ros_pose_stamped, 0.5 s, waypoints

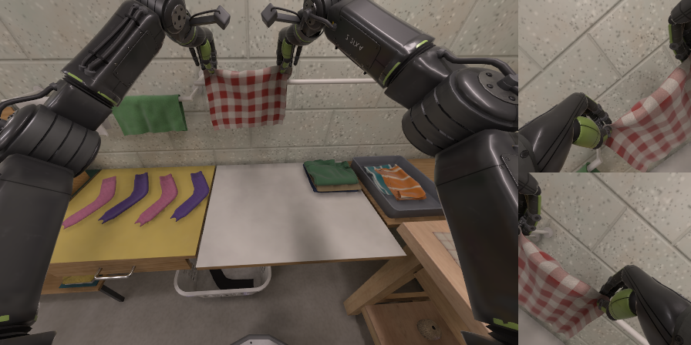R 733 -72 499, 42 9 -90, 88 19 43, 0, tips 16 41 123, 20 55 125, 4 55 126, -12 54 121, -27 52 109. L 721 143 500, 45 -4 -89, -89 8 -45, 0, tips 16 -41 123, 21 -55 125, 4 -53 124, -12 -51 122, -28 -53 110. Base. Head 0 40. Camera 110 0 600, 76 0 -64, 0 -100 0
right_pose: {position: {x: 0.7330, y: -0.0722, z: 0.4990}, orientation: {x: 0.612, y: 0.760, z: 0.170, w: 0.139}}
right_gripper: {position: 0.0000}
right_thumb: {thumb_x: 0.0158, thumb_y: 0.0410, thumb_z: 0.1235}
right_index: {index_x: 0.0204, index_y: 0.0550, index_z: 0.1250}
right_middle: {middle_x: 0.0044, middle_y: 0.0551, middle_z: 0.1256}
right_ring: {ring_x: -0.0124, ring_y: 0.0540, ring_z: 0.1212}
right_little: {little_x: -0.0271, little_y: 0.0516, little_z: 0.1090}
left_pose: {position: {x: 0.7209, y: 0.1432, z: 0.4996}, orientation: {x: -0.658, y: 0.716, z: -0.171, w: 0.158}}
left_gripper: {position: 0.0000}
left_thumb: {thumb_x: 0.0156, thumb_y: -0.0414, thumb_z: 0.1226}
left_index: {index_x: 0.0211, index_y: -0.0551, index_z: 0.1252}
left_middle: {middle_x: 0.0038, middle_y: -0.0529, middle_z: 0.1241}
left_ring: {ring_x: -0.0124, ring_y: -0.0510, ring_z: 0.1217}
left_little: {little_x: -0.0277, little_y: -0.0531, little_z: 0.1096}
base: {forward: 0.0000, left: 0.0000, turn_left: 0.000}
head: {pan: -0.001, tilt: 0.697}

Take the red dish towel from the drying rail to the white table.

right_pose: {position: {x: 0.6930, y: -0.0821, z: 0.5090}, orientation: {x: 0.618, y: 0.763, z: 0.147, w: 0.122}}
right_gripper: {position: 0.0002}
right_thumb: {thumb_x: 0.0167, thumb_y: 0.0550, thumb_z: 0.1181}
right_index: {index_x: 0.0203, index_y: 0.0459, index_z: 0.1217}
right_middle: {middle_x: 0.0047, middle_y: 0.0491, middle_z: 0.1226}
right_ring: {ring_x: -0.0124, ring_y: 0.0525, ring_z: 0.1212}
right_little: {little_x: -0.0272, little_y: 0.0528, little_z: 0.1090}
left_pose: {position: {x: 0.6809, y: 0.1382, z: 0.5096}, orientation: {x: -0.655, y: 0.729, z: -0.146, w: 0.134}}
left_thumb: {thumb_x: 0.0168, thumb_y: -0.0537, thumb_z: 0.1178}
left_index: {index_x: 0.0203, index_y: -0.0456, index_z: 0.1218}
left_middle: {middle_x: 0.0039, middle_y: -0.0504, middle_z: 0.1232}
left_ring: {ring_x: -0.0124, ring_y: -0.0495, ring_z: 0.1217}
left_little: {little_x: -0.0277, little_y: -0.0509, little_z: 0.1096}
base: {forward: -0.0001, left: 0.0000, turn_left: 0.000}
head: {pan: 0.000, tilt: 0.698}
